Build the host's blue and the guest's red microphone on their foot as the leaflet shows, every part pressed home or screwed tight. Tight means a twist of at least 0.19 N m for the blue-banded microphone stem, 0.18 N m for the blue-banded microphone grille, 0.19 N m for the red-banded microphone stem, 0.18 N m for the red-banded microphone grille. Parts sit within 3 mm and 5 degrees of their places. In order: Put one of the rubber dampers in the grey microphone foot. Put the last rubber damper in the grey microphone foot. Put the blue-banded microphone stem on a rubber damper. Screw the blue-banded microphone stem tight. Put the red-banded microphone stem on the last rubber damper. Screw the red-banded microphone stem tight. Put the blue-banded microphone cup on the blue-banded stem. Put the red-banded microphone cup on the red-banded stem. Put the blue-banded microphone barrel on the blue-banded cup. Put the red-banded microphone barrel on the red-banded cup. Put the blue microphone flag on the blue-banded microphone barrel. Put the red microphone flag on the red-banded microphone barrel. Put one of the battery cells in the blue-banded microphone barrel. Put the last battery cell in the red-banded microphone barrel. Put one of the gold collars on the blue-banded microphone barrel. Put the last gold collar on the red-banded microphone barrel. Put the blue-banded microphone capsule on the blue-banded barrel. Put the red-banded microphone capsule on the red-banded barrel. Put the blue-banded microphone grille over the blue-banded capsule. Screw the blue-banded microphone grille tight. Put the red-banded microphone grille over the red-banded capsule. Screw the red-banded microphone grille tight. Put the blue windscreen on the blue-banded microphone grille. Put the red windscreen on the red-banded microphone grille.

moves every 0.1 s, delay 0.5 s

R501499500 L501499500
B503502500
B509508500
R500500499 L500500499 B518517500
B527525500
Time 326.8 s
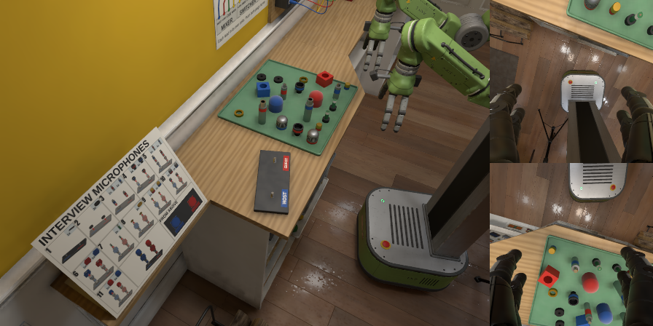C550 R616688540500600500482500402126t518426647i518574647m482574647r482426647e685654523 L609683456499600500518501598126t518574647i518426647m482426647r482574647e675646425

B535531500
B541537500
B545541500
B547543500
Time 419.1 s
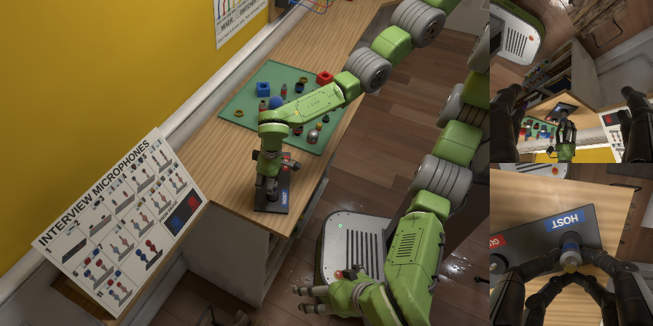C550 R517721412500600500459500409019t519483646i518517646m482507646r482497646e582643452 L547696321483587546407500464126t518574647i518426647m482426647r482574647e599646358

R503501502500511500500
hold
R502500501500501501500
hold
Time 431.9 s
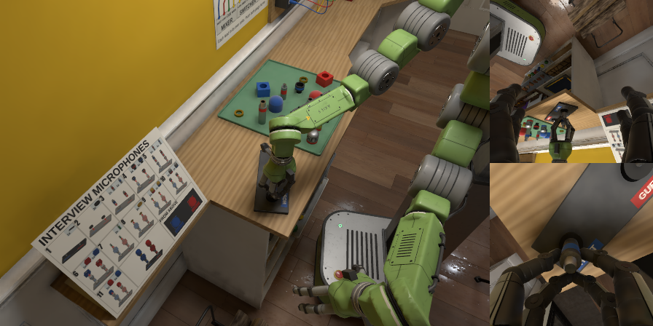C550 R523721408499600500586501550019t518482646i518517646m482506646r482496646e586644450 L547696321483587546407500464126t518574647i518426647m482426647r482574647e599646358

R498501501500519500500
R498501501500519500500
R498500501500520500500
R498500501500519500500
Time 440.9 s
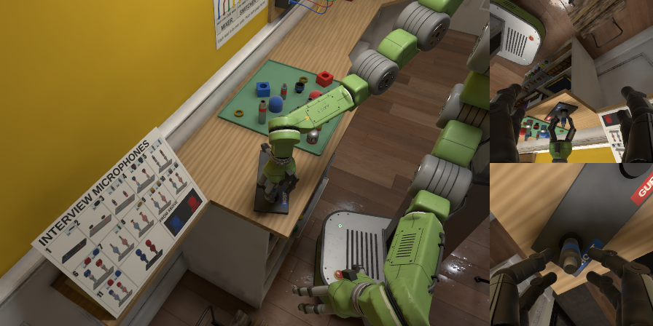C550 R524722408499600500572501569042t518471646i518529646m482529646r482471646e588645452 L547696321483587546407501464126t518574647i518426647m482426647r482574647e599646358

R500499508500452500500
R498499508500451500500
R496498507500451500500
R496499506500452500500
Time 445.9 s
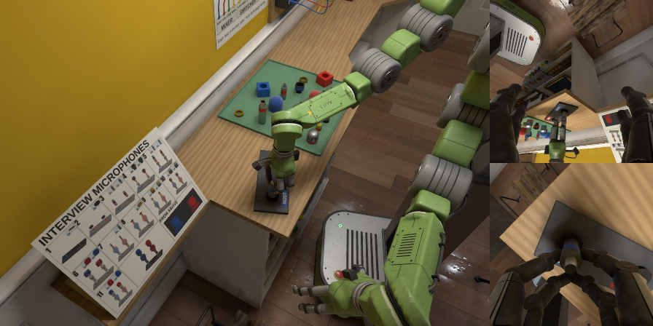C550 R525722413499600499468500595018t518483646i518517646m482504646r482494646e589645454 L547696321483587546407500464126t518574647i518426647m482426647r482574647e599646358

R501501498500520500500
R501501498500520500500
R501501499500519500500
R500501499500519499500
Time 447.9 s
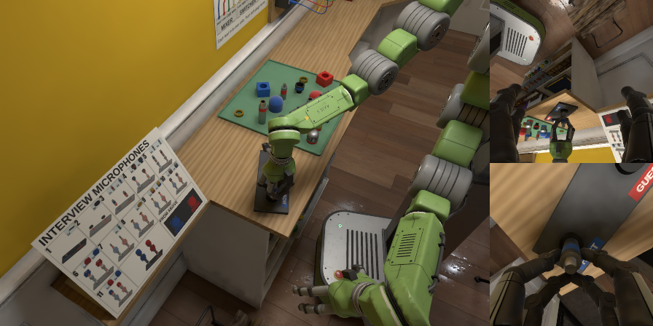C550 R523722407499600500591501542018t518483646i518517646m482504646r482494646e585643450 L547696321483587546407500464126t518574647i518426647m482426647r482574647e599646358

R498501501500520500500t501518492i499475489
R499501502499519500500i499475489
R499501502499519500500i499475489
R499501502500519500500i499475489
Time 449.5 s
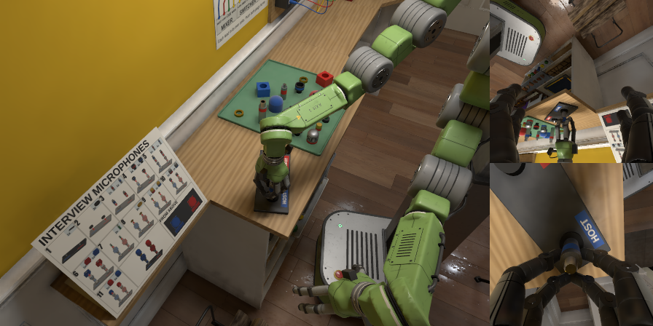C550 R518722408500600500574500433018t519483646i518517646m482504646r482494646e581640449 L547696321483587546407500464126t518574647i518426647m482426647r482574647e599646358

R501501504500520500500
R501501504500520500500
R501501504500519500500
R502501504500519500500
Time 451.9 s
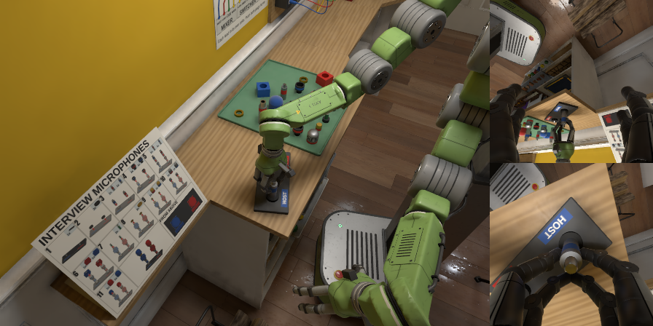C550 R518722414500600499420500440018t519483646i518517646m482504646r482494646e584646454 L547696321483587546407500464126t518574647i518426647m482426647r482574647e599646358

R504501501500515500500
R503501501500508501500
hold
R501501501501500500500
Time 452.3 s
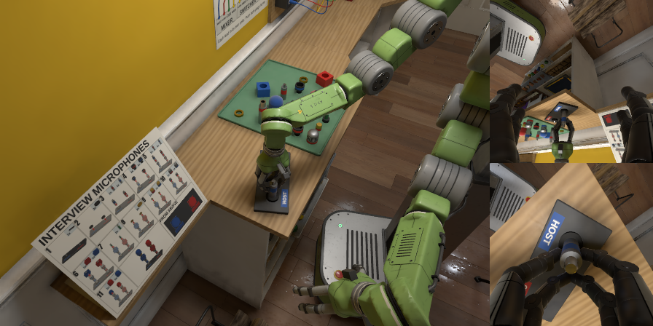C550 R519722415500600499406500465018t519483646i518517646m482504646r482494646e585647455 L547696321483587546407500464126t518574647i518426647m482426647r482574647e599646358

hold
hold
R501499501500500500500
hold
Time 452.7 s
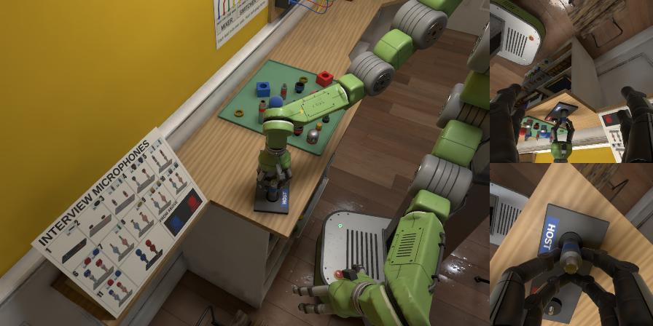C550 R520722415499600499402499479018t519483646i518517646m482504646r482494646e586648455 L547696321483587546407500464126t518574647i518426647m482426647r482574647e599646358

hold
hold
hold
hold
hold
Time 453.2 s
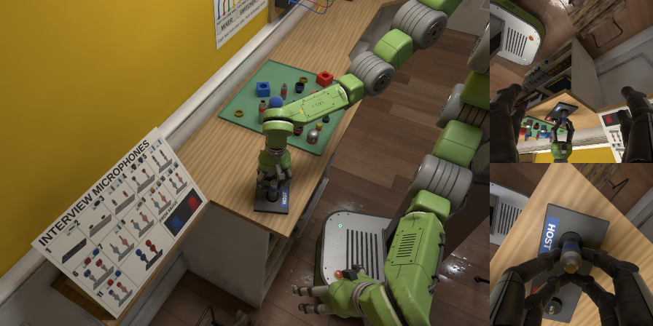C550 R520722415500600499402500479018t519483646i518517646m482504646r482494646e586648455 L547696321483587546407500464126t518574647i518426647m482426647r482574647e599646358

hold
Rt500514494i501481492m500480489r500519490
Rt500505498i500493498m500493497r500507497
Rt500499500i500501500m500501500r500499500
Rt500499500i500501500m500501500r500499500
Rt500499500i500502500m500502500r500498500
Rt500498500i500502500r500498500
Rt500495500i500506500m500507500r500493500
Rt500488500i500511500m500518500r500482500
Ri500511500m500521500r500482500
Rt500494500i500506500r500486500
Rt500501500i500501500
hold
R501499501500499500500
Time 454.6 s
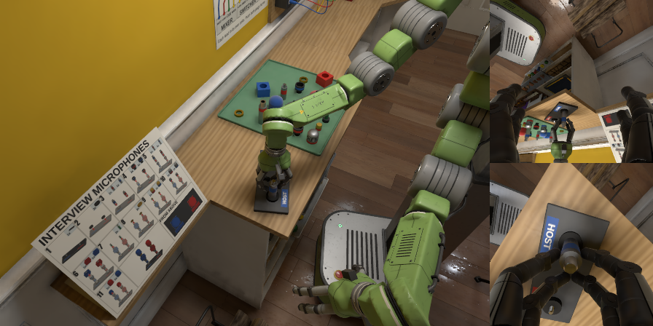C550 R519722415500600500402500479029t519477646i518522646m482509647r482488647e586648455 L547696321483587546407500464126t518574647i518426647m482426647r482574647e599646358

R500500500500491500500i500499500
R499501500500481500500
R497500499500468500500
R495499497500457501500
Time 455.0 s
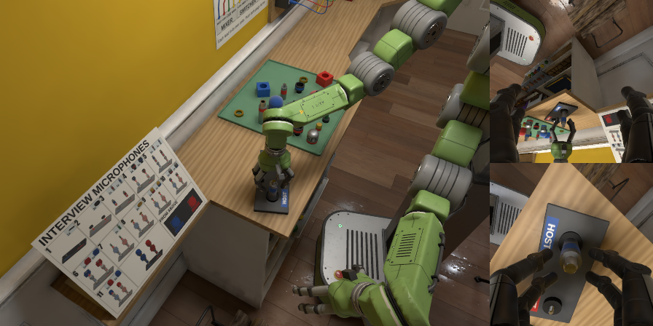C550 R519722415500600500402500479044t519470647i518530646m482528647r482472647e586648455 L547696321483587546407500464126t518574647i518426647m482426647r482574647e599646358

R496499496500452501500
R497499495500452500500
R497498494500452500500
R499499494500452500500
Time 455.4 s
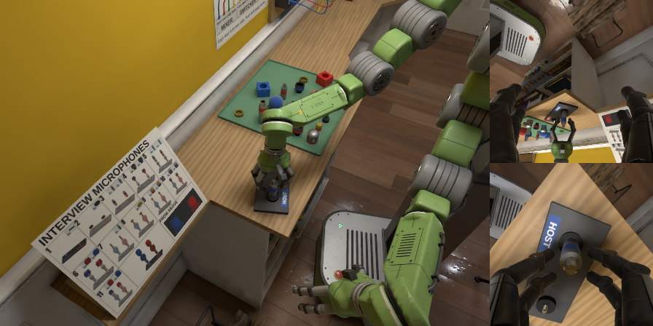C550 R519723415500600500408500460042t519471647i518529646m482529647r482471647e584647454 L547696321483587546407500464126t518574647i518426647m482426647r482574647e599646358

R501499494500452500500
R502499494500452501500
R503498494500452501500
R504499494500452500500
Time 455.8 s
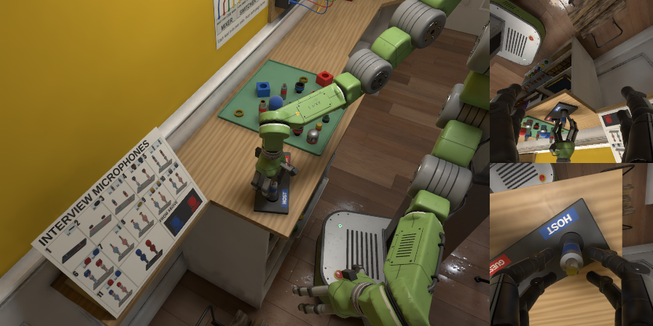C550 R517722412500600500456500410042t519471647i518529646m482529647r482471647e581643452 L547696321483587546407500464126t518574647i518426647m482426647r482574647e599646358

R505498494500452500500
R507499495500451500500
R508499497500451500500
R508499498500452501500
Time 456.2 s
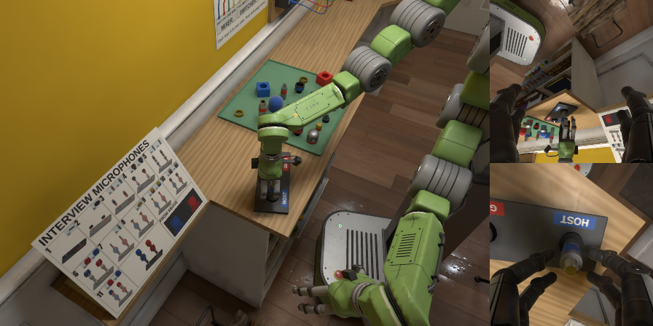C550 R517723410500600500526500404042t519471647i518529646m482529647r482471647e581641450 L547696321483587546407500464126t518574647i518426647m482426647r482574647e599646358

R509499499500452501500
R509499500500452500500
R509499501500452500500
R509500503500452500500
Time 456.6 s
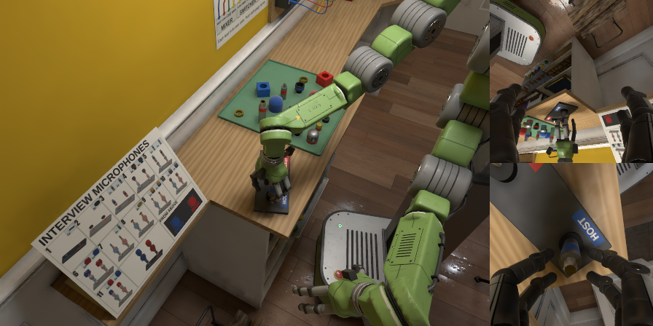C550 R519722407500600500584500445042t519471647i518529646m482529647r482471647e581640449 L547696321483587546407500464126t518574647i518426647m482426647r482574647e599646358

R508499504500452500500
R507499505500452500500
R506499507500452501500
R505499508500451501500
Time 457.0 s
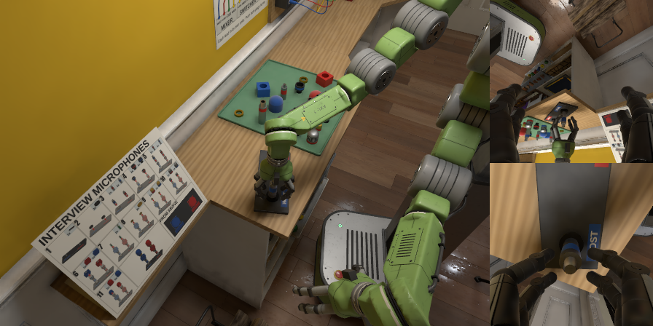C550 R522722407500600500599500514042t519471647i518529646m482529647r482471647e585643450 L547696321483587546407500464126t518574647i518426647m482426647r482574647e599646358

R504499508501451500500
R502499508501452500500
R501499509500452500500
R500499508500452500500
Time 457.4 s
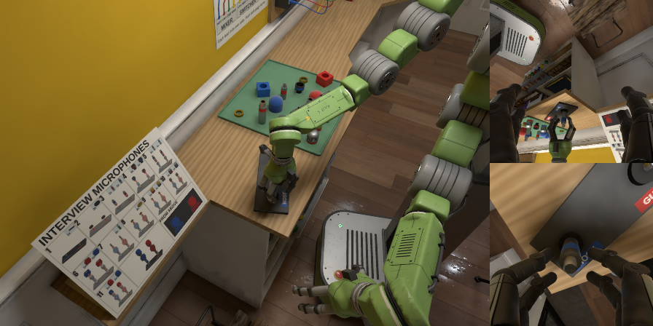C550 R524722408500600500565500576042t519471647i518529646m482529647r482471647e588645452 L547696321483587546407500464126t518574647i518426647m482426647r482574647e599646358

R499499508500452500500
R498499508500452500500
R496499506500452500500
R496499505500453500500
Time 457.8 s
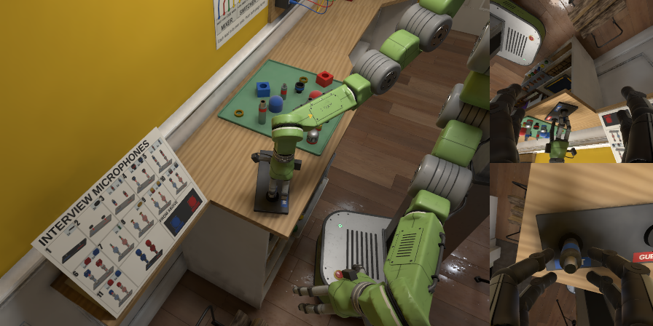C550 R525722412499600500498500600042t519471647i518529646m482529647r482471647e589645454 L547696321483587546407500464126t518574647i518426647m482426647r482574647e599646358

R496499504500461501500
R497499503500471501500
R499499502500484500500
hold
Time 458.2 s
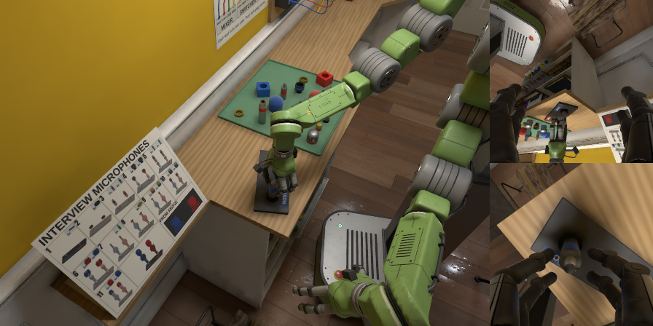C550 R524722414500600500433500574042t519471647i518529646m482529647r482471647e588644455 L547696321483587546407500464126t518574647i518426647m482426647r482574647e599646358

R501499501500499500500
hold
hold
Rt500503500i500498500m500497500r500503500
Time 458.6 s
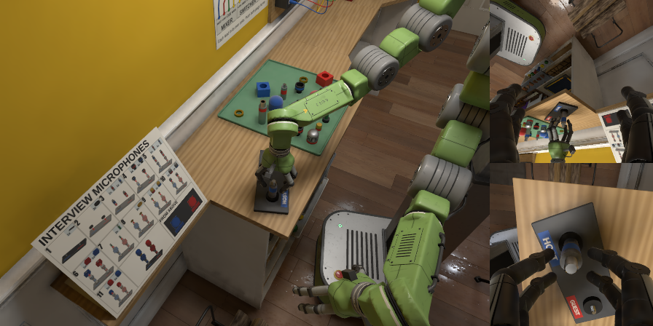C550 R522722415499600499405500531042t519471647i518529646m482529647r482471647e587643455 L547696321483587546407500464126t518574647i518426647m482426647r482574647e599646358

Rt500505500i500495500m500495500r500505500
Rm500495500r500505500
Rt500505500i500495500m500495500r500505500
Rt500505500i500495500m500495500r500505500
Rt500505500m500495500r500505500
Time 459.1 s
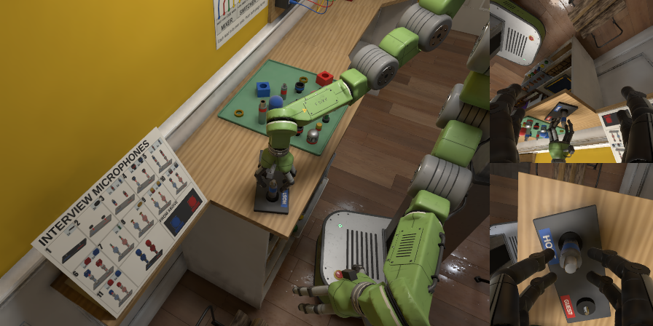C550 R522722415500600499404500528041t519471647i518529646m482528647r482471647e587643455 L547696321483587546407500464126t518574647i518426647m482426647r482574647e599646358

Rt500505500i500496500m500495500r500505500
Rt500505500i500495500m500495500r500505500
Rt499500500m500495500r500505500
Rt500499500i500500501m500495500r500505500
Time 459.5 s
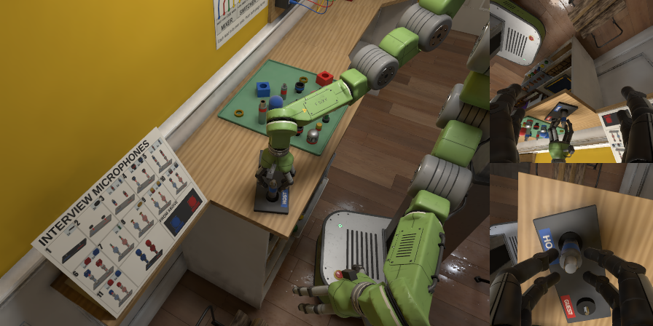C550 R522722415500600499404500529029t519478647i518523646m482522647r482478647e587643455 L547696321483587546407500464126t518574647i518426647m482426647r482574647e599646358

Ri500501500m500495500r500505500
Rm500495500r500505500
Rm500494500r500505500
Rm500494500r500505500
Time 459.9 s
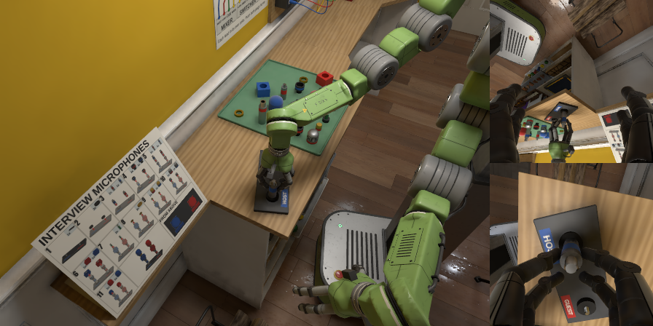C550 R522722415500600499404500529022t519481647i518519647m482516647r482483647e587643455 L547696321483587546407500464126t518574647i518426647m482426647r482574647e599646358

R502499501500501500500m500494500r500505500
R502499501500504500500m500495500r500505500
R502499500500508500500t500506498i500492498m500493497r500506497
R503499500500513500500t500514495i500480493m500483491r500517491
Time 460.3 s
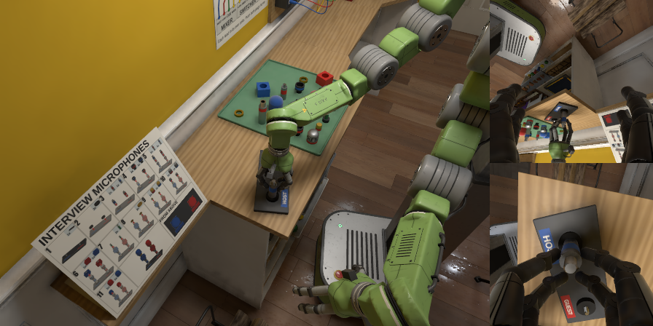C550 R522722415500600499404500529024t519480647i518520647m482511647r482489647e587643455 L547696321483587546407500464126t518574647i518426647m482426647r482574647e599646358

R504499499500518500500t500521491i500471487m500474483r500526484
R504499499500520500500t500522490i500471485m500473482r500527483
R503499499500520501500t500521491i500471486m500473483
R503499499500519501500
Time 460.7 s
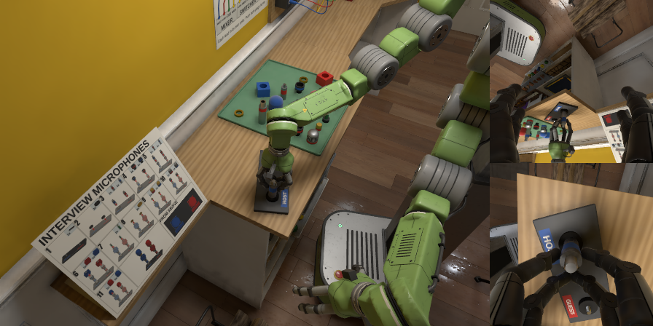C550 R522722415500600500406500534023t519481647i518520647m482506647r482493647e587643455 L547696321483587546407500464126t518574647i518426647m482426647r482574647e599646358

R503499499499518500500
R502499500499512500500
hold
hold
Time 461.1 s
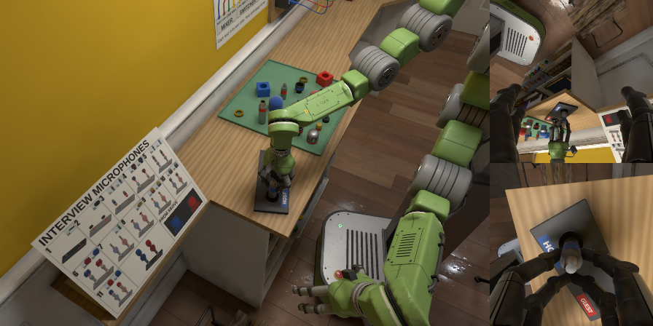C550 R523722415500600500419500559019t519483646i518517646m482504646r482494646e588644455 L547696321483587546407500464126t518574647i518426647m482426647r482574647e599646358

R501499501500501500500
R501500500500508500500
R502501499500515500500
R503501499500519500500
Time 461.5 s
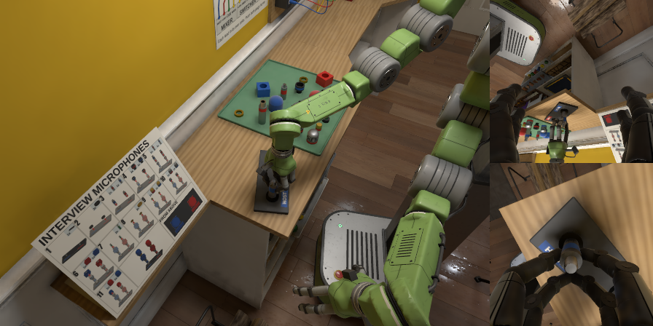C550 R524722414499600499431500572019t519483646i518517646m482504646r482494646e589645455 L547696321483587546407500464126t518574647i518426647m482426647r482574647e599646358

R503502498500520500500
R502502498500520500500
R502502499500520500500
R502502499500520500500
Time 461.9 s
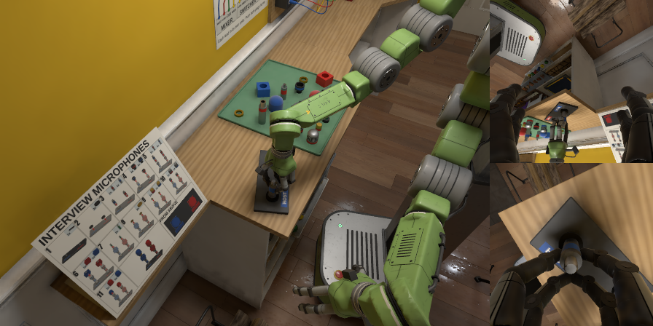C550 R524722414500600499440500580019t518483646i518517646m482504646r482494646e589645455 L547696321483587546407500464126t518574647i518426647m482426647r482574647e599646358

R502501498500520500500
R502501498500520499500
R501502499500520499500
R501502499500520500500
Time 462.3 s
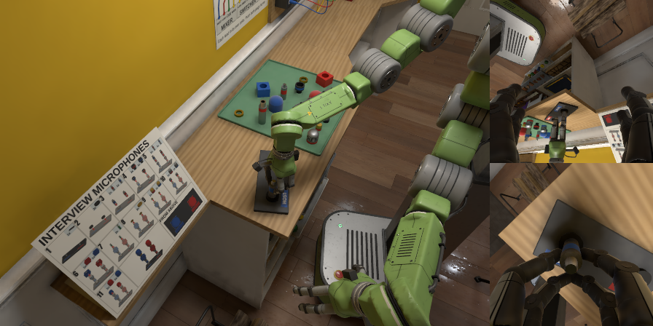C550 R525722413499600499466500594019t518483646i518517646m482504646r482494646e589645454 L547696321483587546407500464126t518574647i518426647m482426647r482574647e599646358

R501502499500520500500
R501502499500520500500
R501501499500520499500
R500501499500520499500
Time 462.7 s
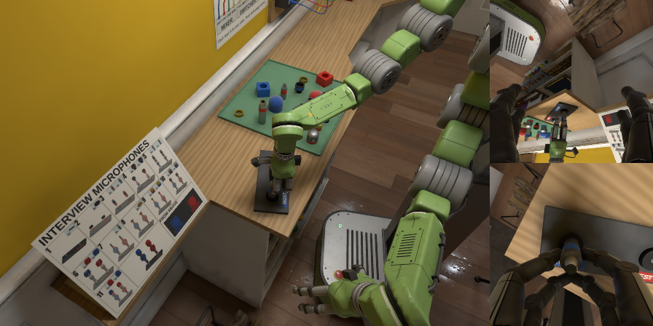C550 R525722412499600499494501600019t518483646i518517646m482504646r482494646e589646454 L547696321483587546407500464126t518574647i518426647m482426647r482574647e599646358

R500502499500520500500
R500502499500520500500
R500502499500520500500
R500502499500520499500
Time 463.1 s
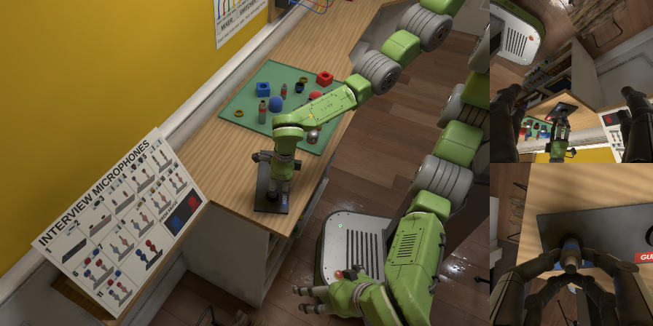C550 R525722410499600499524501597019t518483646i518517646m482504646r482494646e589646453 L547696321483587546407500464126t518574647i518426647m482426647r482574647e599646358

R500502500500520499500
R499502500500520500500
R499502500500520500500
R499502500500520500500
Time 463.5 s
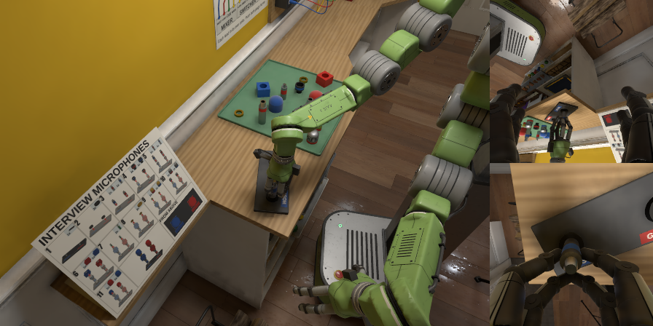C550 R525722409499600500551501586019t518483646i518517646m482504646r482494646e588645452 L547696321483587546407500464126t518574647i518426647m482426647r482574647e599646358

R499502500500520500500
R499502501500520499500
R499502501500520499500
R499502501500519500500
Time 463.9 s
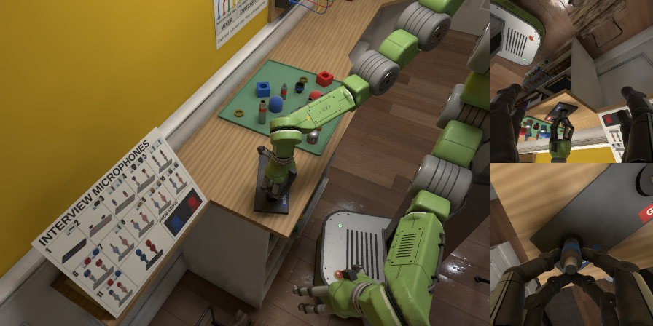C550 R524722408499600500574501567019t518483646i518518646m482504646r482494646e587644451 L547696321483587546407500464126t518574647i518426647m482426647r482574647e599646358

R499502501500519500500
R499502502499520500500
R499502502499520500500
R499502502500520500500i499471486
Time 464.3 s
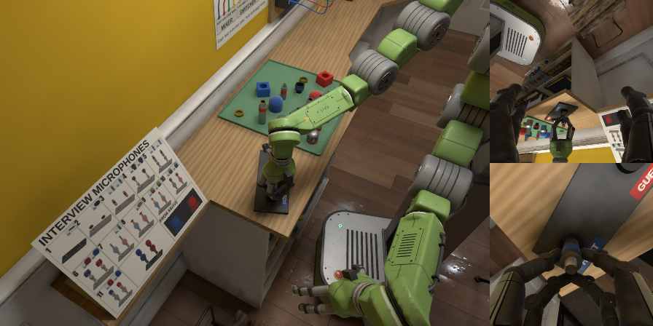C550 R523722407500600500591500542018t518483646i518518646m482504646r482494646e585643450 L547696321483587546407500464126t518574647i518426647m482426647r482574647e599646358

R499502502500520499500i499471486
R499502502500520499500i499471486
R499502502500520500500i499471487
R500502503500520500500i499471486
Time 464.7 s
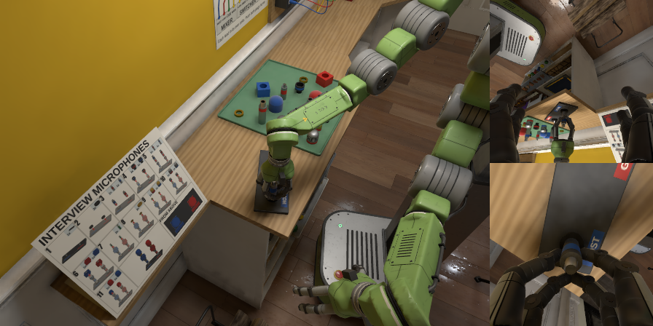C550 R522722407499600500599501514018t518483646i518518646m482504646r482494646e584643449 L547696321483587546407500464126t518574647i518426647m482426647r482574647e599646358

R500502503499520500500i498471486
R500502503499520500500i498471486
R500502503500520500500i498471486
R500502503500520499500i498471486
